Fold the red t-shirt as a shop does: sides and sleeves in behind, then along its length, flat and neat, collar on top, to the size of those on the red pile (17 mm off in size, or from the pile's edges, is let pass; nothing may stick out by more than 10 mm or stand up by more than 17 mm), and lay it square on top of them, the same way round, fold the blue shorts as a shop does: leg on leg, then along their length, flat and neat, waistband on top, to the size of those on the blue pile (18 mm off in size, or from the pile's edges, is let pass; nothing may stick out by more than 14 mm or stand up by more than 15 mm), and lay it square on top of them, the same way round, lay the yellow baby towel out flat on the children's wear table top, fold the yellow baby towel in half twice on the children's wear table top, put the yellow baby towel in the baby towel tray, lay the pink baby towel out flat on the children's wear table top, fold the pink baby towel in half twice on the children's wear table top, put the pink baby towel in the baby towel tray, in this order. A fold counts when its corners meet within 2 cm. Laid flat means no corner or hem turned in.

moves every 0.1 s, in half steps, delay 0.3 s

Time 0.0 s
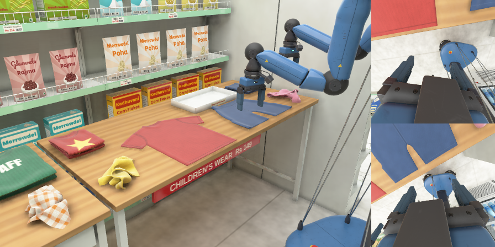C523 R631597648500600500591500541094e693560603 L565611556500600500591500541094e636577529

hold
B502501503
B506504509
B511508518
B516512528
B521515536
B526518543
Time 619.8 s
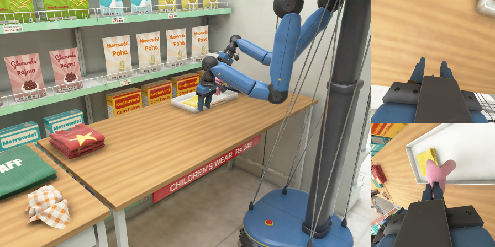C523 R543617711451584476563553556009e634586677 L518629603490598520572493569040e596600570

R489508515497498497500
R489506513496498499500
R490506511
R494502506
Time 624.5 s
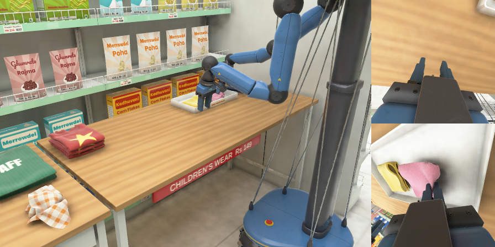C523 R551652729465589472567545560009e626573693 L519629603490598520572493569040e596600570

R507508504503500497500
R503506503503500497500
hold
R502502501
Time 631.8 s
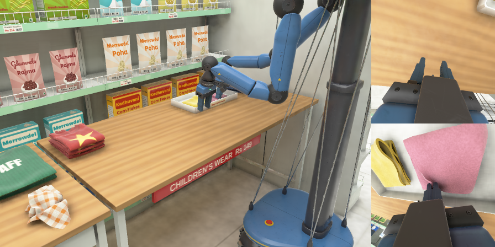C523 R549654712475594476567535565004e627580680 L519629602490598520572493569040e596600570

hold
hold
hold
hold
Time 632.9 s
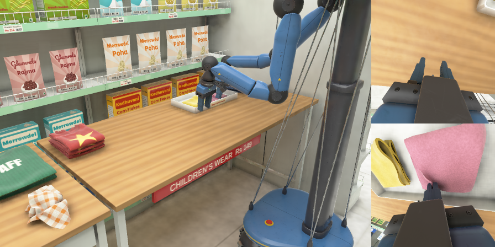C523 R549653711478595479569530566003e626580679 L519629603490598520572493569040e596600570

R495492496513500487500
R497494497513500485500
R497496495516500484500
R496496494516500482500
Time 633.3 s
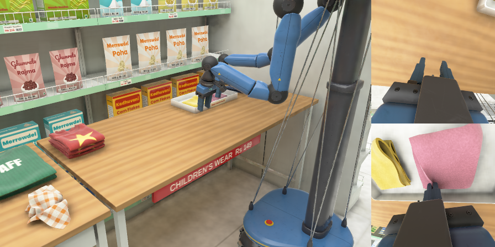C523 R548651711487598488571518568003e623579677 L519629603490598520572493569040e596600570

R495496496516500482500
R496496494516500484500
R496498494516500484500
R497500495516500484500
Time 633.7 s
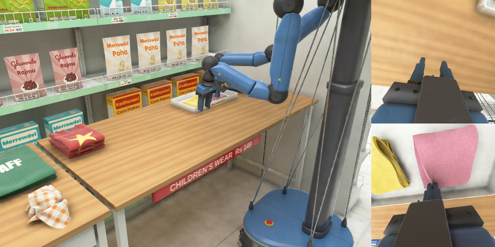C523 R547650710500600499572501569003e617576675 L519629603490598520572493569040e596600570

R496500494515498486500
R496502494513500485500
R495504496513500487500
R497502497510500489500
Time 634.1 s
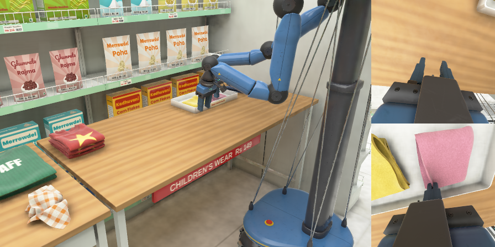C523 R546650709511599511571484569003e611570673 L519629603490598520572493569040e596600570

R499502497508500490500
R501500498506500494500e461442504
Re483474501
hold
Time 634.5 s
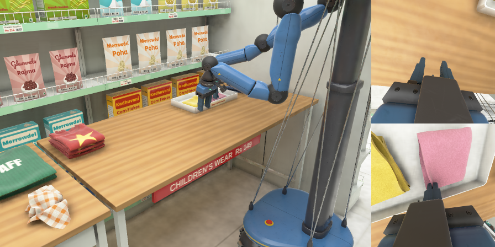C523 R545651708520596519569473567003e600558673 L519629603490598520572493569040e596600570

hold
hold
R500500500502500501500e517528493
R498500499503498503500e532552487
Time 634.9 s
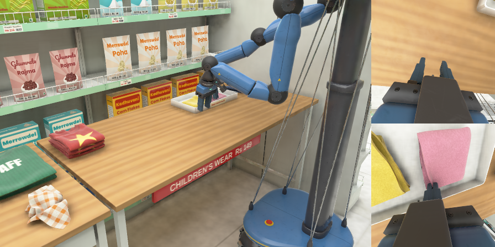C523 R545651708521596520569471567003e598554673 L519629603490598520572493569040e596601570

R500502500505498504500e530548485
R499500502505498504500
R497500501505498504500
R497500501505498504514
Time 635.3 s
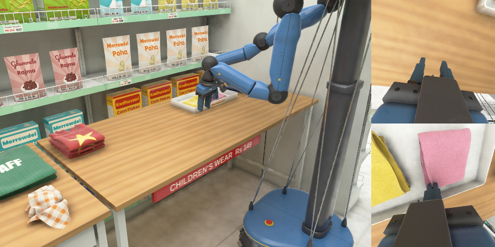C523 R545651708519596522569471567003e603562671 L518629603490598520572493569040e596600570

R500500500504498501510
hold
R500498500500500500500
hold
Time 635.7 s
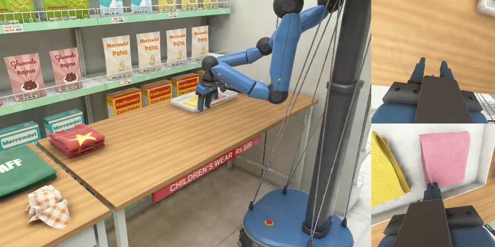C523 R544651708516595525569471567003e606567670 L519629603490598520572493569040e596600570

hold
R500500500500500500511
R500498500
R501494498500500500517
R499492497
R499492497
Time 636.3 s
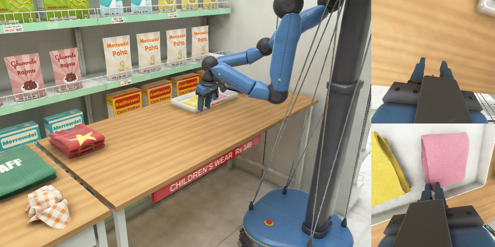C523 R544651708516595525568471567013e606567670 L519629603490598520572493569040e596600570

R498488499499500502500
R499484497499500504506
R499478497499500508500
R503478497499498508503
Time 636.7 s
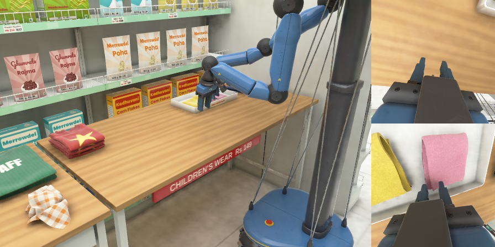C523 R544649708515596525569471567030e607568669 L519629603490598520572493569040e596600570

R503476497497498508500
R503474497497498509505
R503476497496500511500
R506480496497500509500
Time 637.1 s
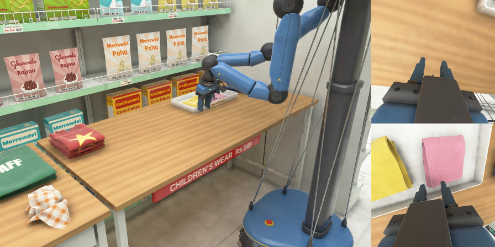C523 R544645707510596525569475568039e613575667 L519629603490598520572493569040e596600570

R506482496499498508500
R504486495500498506500
R501492496499500504500
hold
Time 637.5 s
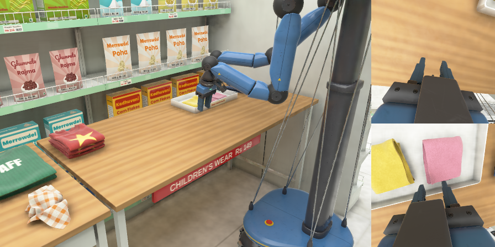C523 R545639706501597522570483569044e619581666 L519629603490598520572493569040e596600570

hold
R502504507498500499495
R504508512496500501488
R506512515493500502500
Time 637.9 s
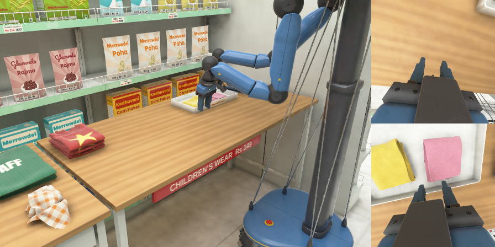C523 R545638706500598522571485569044e621581666 L519629603490598520572493569040e596600570

R508516515491500501488
R508518515492502499500
R508518515491502501490
R506518515489500501500
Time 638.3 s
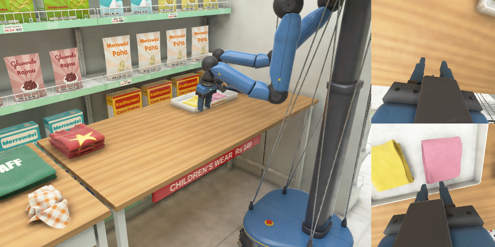C523 R546641709499599517571489570023e621581668 L519629603490598520572493569040e596600570

R506518513489500501495
R504518512489502502500
R503522509489500501494
R502520507489500501500
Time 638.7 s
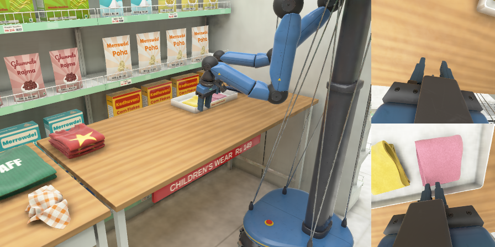C523 R548645712499599510571493570007e620579672 L519629603490598520572493569040e596600570

R500518506491500501500
R501516504494500500500
R501514503496500501500
R500512500
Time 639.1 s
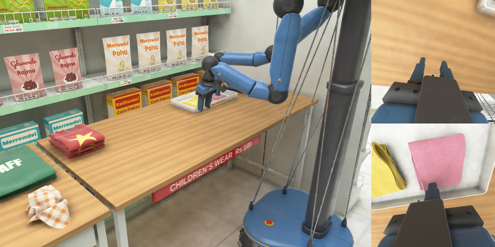C523 R548650714499600501572500570000e618576676 L519629603490598520572493569040e596600570

R500510500
R500506500
R501506498
R498504499
